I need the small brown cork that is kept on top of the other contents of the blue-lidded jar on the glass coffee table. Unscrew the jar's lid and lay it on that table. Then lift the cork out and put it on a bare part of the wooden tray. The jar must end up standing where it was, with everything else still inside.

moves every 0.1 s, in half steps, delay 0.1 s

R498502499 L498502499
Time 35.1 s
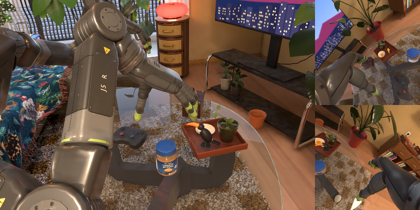C530 R498571365499600500599501511096t515488623i521606624m504606625r487607622l472604602e464572300 L472571479501600499400501491096t515512623i521394624m504394625r487393622l472396602e410585507

R497506501503500499500 L500504496500504500500
R497516503506500501500e499496493 L502508490500510500500e505488504
R497534507515502500500e489502475 L508520477500522500500e493484510
R498552514526504501500e479508458 L515532465500536500500e485480515
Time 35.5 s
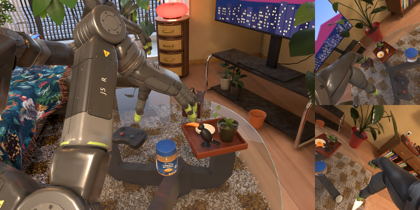C530 R498573365498600502599501511096t515488623i521606624m504606625r487607622l472604602e464573300 L472572478501600499400501496096t515512623i521394624m504394625r487393622l472396602e410585507

R497572523537506501500e469532456 L522544451500550500500e484478517
R499586528543506502500e461558461 L528550442500560500500e499488508
R497594531545506502500e450582474 L530554437499564497500
R497590531546506501500e442592483 L531554435499566497500
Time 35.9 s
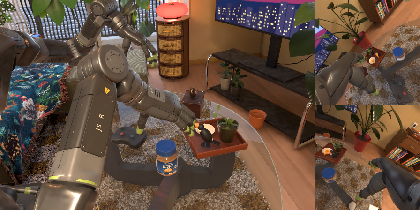C530 R498587371498596527600500507096t515488623i521606624m504606625r487607622l472604602e457580291 L478580469500600499405500530096t515512623i521394624m504394625r487393622l472396602e406582510

R494590532548506501500 L529554434498566499500
R494596532548506501500 L527554435500566500500
R496598533550506500500 L527554435498566499500
R496596533552506501500 L525556439499566497500
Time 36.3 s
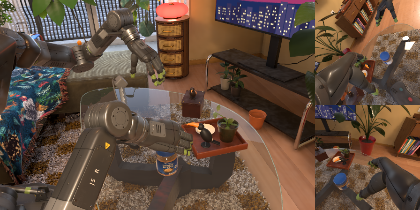C530 R497605379499583555600499503096t515488623i521606624m504606625r487607622l472604602e444599288 L485591456499600498427501569096t515512623i521394624m504394625r487393622l472396602e412588505

R494590532550506500500 L528558438499566497500
R495588531548508501500 L528562436501566498500
R496584529541506501500e440550517 L531570431500566500500
R498580530530504500500e459538523 L530576432500564500500
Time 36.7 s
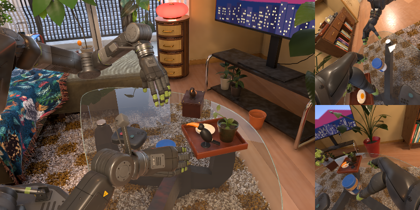C530 R496622387501561579600500499096t515488623i521606624m504606625r487607622l472604602e427613288 L492602443499600498465501594096t515512623i521394624m504394625r487393622l472396602e421593496

R499580532524504500500e469532530 L531580431500566500500
R499578532524504500500 L531578435501566498500
R499572528526504501500 L529570439499562497500
R499566526524504500500 L524562445499554497500
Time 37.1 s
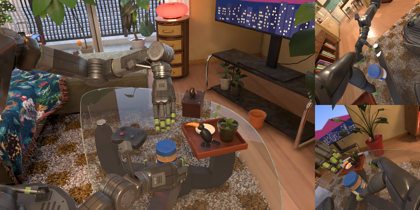C530 R496637393503546589600500497096t515488623i521606624m504606625r487607622l472604602e419621294 L499618428498600499509501600096t515512623i521394624m504394625r487393622l472396602e433595482

R500552520520504500500 L519548458501542498500
R501536513513502499500 L512532473501530498500
R499520506 L506518485500516500500
hold
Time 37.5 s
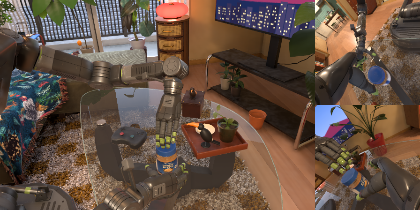C530 R496645397504535594600501495096t515488623i521606624m504606625r487607622l472604602e416624298 L502626420498600499535501594096t515512623i521394624m504394625r487393622l472396602e441594470

R500504500502502501500
R500502500
hold
hold
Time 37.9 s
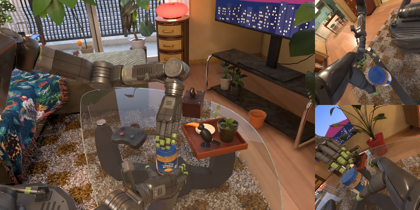C530 R496646397505534594600501494096t515488623i521606624m504606625r487607622l472604602e416624299 L503626419498600499536502593096t515512623i521394624m504394625r487393622l472396602e441594469

R499502502 L498502499m500501500r500501500
R500504511 L498508499t500497501i500501501r500502500l500501501
R499508522 L497516501t500490503i500505502m500503501
R500516539 L497528501t500496501i500502501m500502500
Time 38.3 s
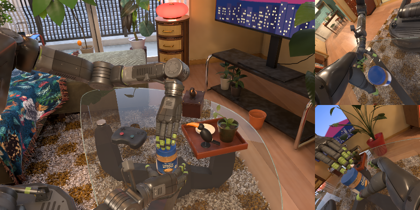C530 R496646399505534594600501494096t515488623i521606624m504606625r487607622l472604602e416625300 L503627419498600499536502593096t515511624i521396625m504395625r488395622l472396603e441594469

R503522552 L497536501t500502500i500499500m500501500
R503524558 L498538499
R502522554 L498534499i500499500
R501522551 L497528501
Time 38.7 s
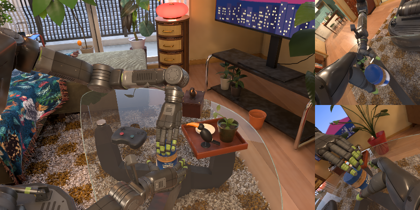C530 R497650408505534594600501495096t515488623i521606624m504606625r487607622l472604602e416627309 L502634419498600499536502593096t515510624i521396625m504396626r488395622l472397603e440596468

R500520548 L499526502
R499516541 L499522502
R501510527 L500516500
R503506512 L497508501
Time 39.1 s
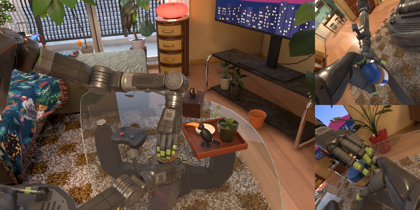C530 R497653417505534594600501495096t515488623i521606624m504606625r487607622l472604602e417629318 L502638419498600499536502593096t515511624i521397625m504396626r488395622l472397603e439598468

L498504499
R499502502
hold
hold
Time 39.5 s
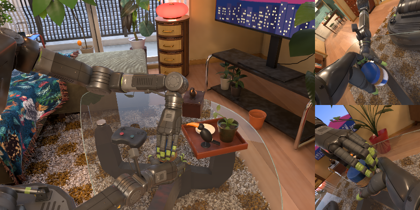C530 R497654418505534594600501494096t515488623i521606624m504606625r487607622l472604602e417629320 L502639419498600499536502593096t515511624i521397625m504396626r488395622l472397603e439598468

hold
hold
hold
R499504497
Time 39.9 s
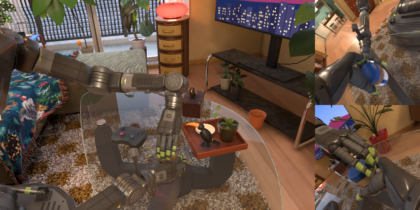C530 R497654418505534594600501494096t515488623i521606624m504606625r487607622l472604602e417629320 L502639419498600499536502593096t515511624i521397625m504396626r488395622l472397603e439598468

hold
hold
hold
R501500503t500502501i500498501m500497500r500497500l500498501 L500502500t500495501i500501500m500502500r500503500
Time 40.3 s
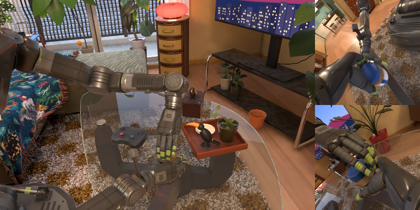C530 R497654418505534594600501494096t515488623i521606624m504606625r487607622l472604602e417629320 L502639419498600499536502593096t515511624i521397625m504396626r488395622l472397603e439598468

R503500503t500508501i500492501m500492500r500492500l500494503 L501504503t500489501i500507500m500508500r500508500l500505502
R503500503t500511501i500489501m500488500r500488500l500492504 Lt500486501i500509500m500512500r500512500l500507504
Rt500512500i500487500m500488500r500488500 Lt500489500i500508499m500512500r500512500
Rt500512500i500489500m500488500r500488500l500495502 Lt500490500i500509500m500512500r500512500l501505503
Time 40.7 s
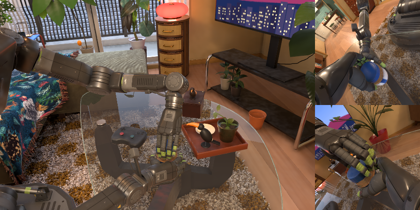C530 R498654419505534594600501494083t515497624i521595626m504596625r488596622l472598606e417629321 L502639420498600499536502593077t515498625i521407626m504406625r488405622l472402606e439598467

Rt500512500i500488500m500488500r500488500l501493503 L498502499501496498500t500490500i500511500m500512500r500512500l501507503
Rt500503500i500499500m500501500r500495500l501492503 L500502500500476500500t500501500i500499500m500500499r500504500l501509503
Rt501520500i500491501m500498500r500498500 L499500502500452500500t501483499i500506500m500503499
Rt502539495i499482499m500493499r500496500 L499500502500424500500t503464494i499515500m500507499
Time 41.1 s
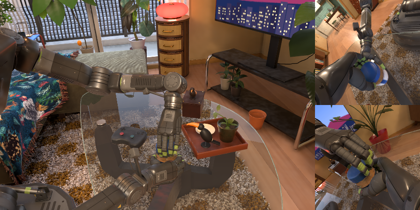C530 R498654419505534594600501494072t515502624i521590625m504590625r487588622l473589609e417629321 L503639420498600499527502596069t514495625i521410626m504411625r488416622l473412609e438599468

Rt504551489i499474498m500487499r500494500 L497500501501404498500t505452488i499525498m500513499
Rm500487498 L500500500501394498500t510455488i498526498m500514498
Rt505549488i499472497m500485498l500498500 L503500499500392500500t517455487i496529496m499519497r500503500l500503500
Rt505548488 L503500499500390500500t520456487m499520497r500503500
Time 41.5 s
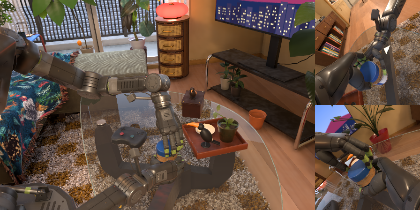C530 R498654419503534594600501496069t514506624i521590626m504590626r487590622l473588610e419629320 L502639422499600499466501594063t505488624i525410626m505409625r488415622l473413610e426607476

L499502497500388500500
R498502499500502500500 L497502497501390498500t509457488i497529497m501516498
R499502502 L498502495500392500500t504460490i498527498m501514498
L498502495500392500500t502464491i498523498m501512498
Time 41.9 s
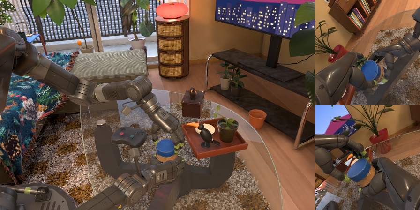C530 R498654418504534594600501495069t515506625i521590626m504590626r487590622l473586610e418629320 L500639424501600498412501547064t520490625i521409625m503412625r488418622l473416610e417614476

L500502496500392500500t500467494i498521499m501511499
L500502496501392498500t500470495m502510499
L500502496502394501500t500470495i499520499m502509499e537504420
L499502497502408501500i499519499
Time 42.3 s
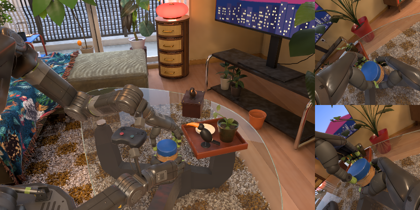C530 R498654419504534594600501495069t515507625i520590626m504590626r487590622l473586610e418629320 L498639423502600498403501477064t517491625i521411626m503413625r488418622l473416610e416621461

R497502501 L500502500503428499500t503462491i499522498m502511498
L498502499503458499500t504455488i498526497m501513498
L500502500502482501500t504453487i498527497
Lt504452486m501514498
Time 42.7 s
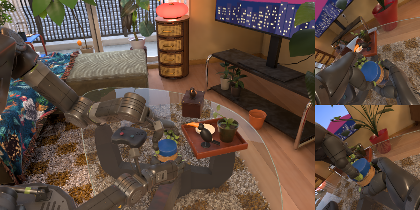C530 R498654419505534594600501495069t515507625i520590626m504590626r487590622l473586610e418629320 L496639422503600499420502439064t516491624i521411625m503413625r488418622l473416610e420622450

hold
Lt504455488i499526497m502513498
L499500502t502476497i499513500m501507499
Lt500501500i500501500m500501500
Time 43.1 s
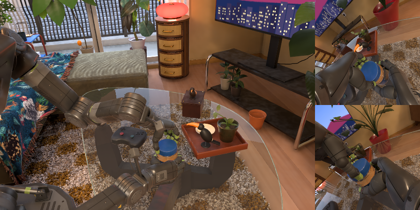C530 R498654419505534594600501495069t515507625i520590626m504590626r487590622l473586610e418629320 L496639422502600499421501439064t516491625i521411625m503413625r488418622l473416610e420621450

L499498502i500499500m500499500r500499500l500499500
R498502499 Lt500501500i500498500m500498500r500498500l500498500
L500500500502514501500t500500499i500497500m500497500r500497500l501500500
L499502497502542501500t500501500i500497500m500497500r500496500l501499500e501492542
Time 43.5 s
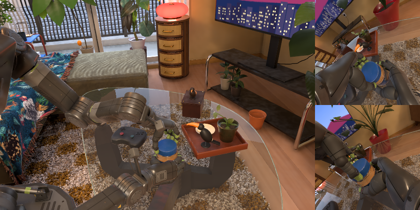C530 R498654419505534594600501495069t515507625i520590626m504590626r487590622l473586610e418629320 L497638422502600500421501439070t516495624i521409625m503412625r488416622l473414610e420621450

L500502500500574500500t500509500i500492500m500492500r500490500l500492498
L499502502500602500500t499515499i500488499m501487500r500487500l499487496
L498502499500618500500t499514499i500490499m501486500r500485500l499486494
L498502499500624500500t499507500i500494499m501492500
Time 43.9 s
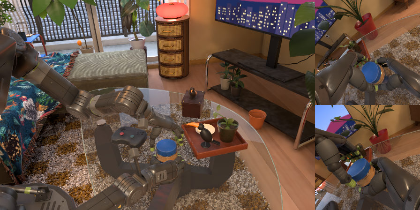C530 R498654419505534594600500495069t515507625i520590626m504590626r487590622l473586610e418629320 L498639423502600500401501487092t515506624i521398625m503400626r488404622l473405607e418620461

Rt503548488r501493500 L498502499497626501500t500501500m500499499
L500502500497626501500i500501501m500501500r500498500l499496498
L498500499497624501500i500503501m500501500
L498500499497622501500
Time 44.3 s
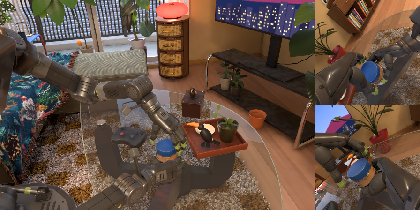C530 R498654419505534594600500495069t515506625i521590626m504590626r487590622l473586610e418629320 L501639423500600499424500565096t515510624i521396625m504396625r488396622l473400605e418612478

L498500499497620501500
L499500497497622501500
L499498497497616501500
L499498497497598501500
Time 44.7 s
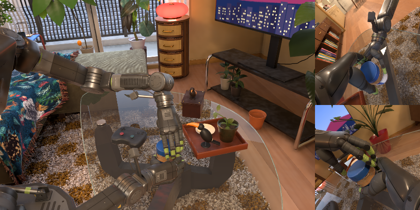C530 R498654419505534594600501495069t515506625i521590626m504590626r488590622l473586610e418629320 L502639421499600499496501600096t515510624i521397625m504397625r488396622l472399604e430602478

L498498499497570501500
L498500499500536500500
L500500500500512500500
hold
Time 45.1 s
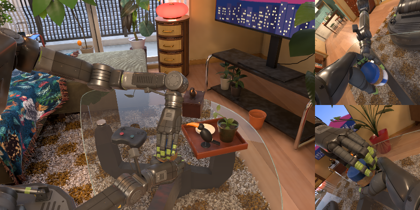C530 R498654419505534594600501495069t515506625i521590626m504590626r488590622l473586610e418629320 L502638420498600499536502593096t515510624i521397625m504397625r488396622l472399604e440596470

hold
hold
hold
L498502499
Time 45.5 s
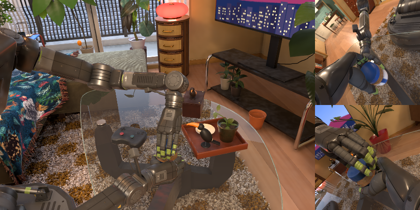C530 R498654419505534594600501495069t515506625i521590626m504590626r488590622l473586610e418629320 L502638420498600499536502593096t515510624i521397625m504397625r488396622l472399604e440596470

L498504499
hold
hold
hold
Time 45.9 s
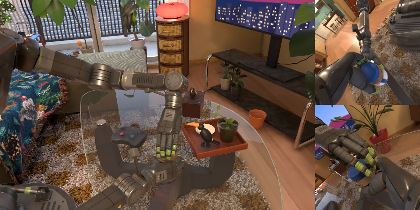C530 R498654419505534594600501495069t515506625i521590626m504590626r488590622l473586610e418629320 L502639420498600499536502593096t515510624i521397625m504397625r488396622l472399604e440596470

L498502499t500492501i500506500m500505500r500504500l500504502
L500504500t500487501i500511500m500510500r500510500l500509504
Lt500486501i500512500m500512500r500511500l500510504
L501502498500496500500t500489500i500511500m500512500r500511500l500511503
